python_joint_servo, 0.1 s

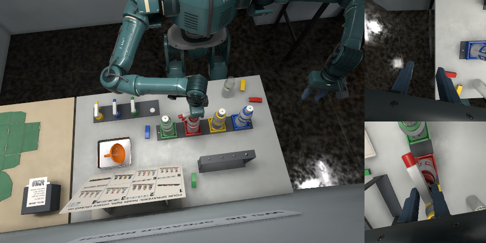R joints 74 29 -72 106 -101 104 163, 425 -88 217, 0 0 -100, -100 0 0, 22. L joints 105 76 -102 109 -88 84 18, 434 374 254, 14 -4 -99, -26 -97 0, 40. Torso joints 436. Base. Camera 749 -167 1021, -34 3 -94, 13 99 -1
right.servo_j([1.289, 0.501, -1.251, 1.841, -1.765, 1.812, 2.852])
right.gripper.move(0.022)
left.servo_j([1.839, 1.326, -1.786, 1.895, -1.538, 1.459, 0.306])
left.gripper.move(0.040)
torso.move(0.436)
base.move(0.000, 0.000, 0.000)

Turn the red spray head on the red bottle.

right.gripper.move(0.035)
